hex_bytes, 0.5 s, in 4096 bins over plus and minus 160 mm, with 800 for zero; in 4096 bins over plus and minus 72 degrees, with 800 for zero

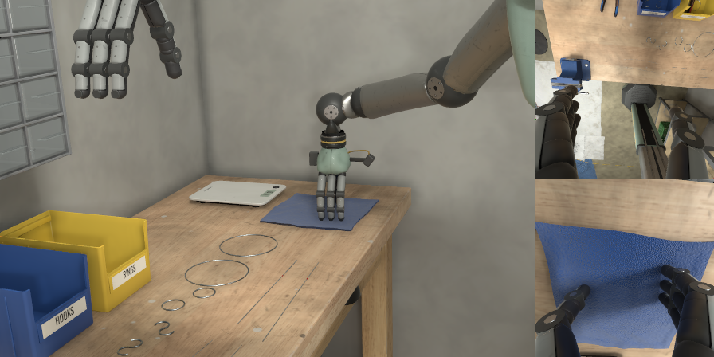R 133 512 1551, -1 100 0, -24 0 -97, 100, tips 0 -60 145, 23 58 146, 0 58 147, -23 58 147. L -150 86 773, 0 100 0, 39 0 92, 126, tips 0 76 145, 23 -74 147, 0 -74 147, -23 -74 147. Camera 1412, -1 27 96, 100 6 0

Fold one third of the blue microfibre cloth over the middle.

9AD84A80F7FE8007F43568008008008008008008008008008008008007FF7FE7FF800800800000800800800800800800800800800800800800
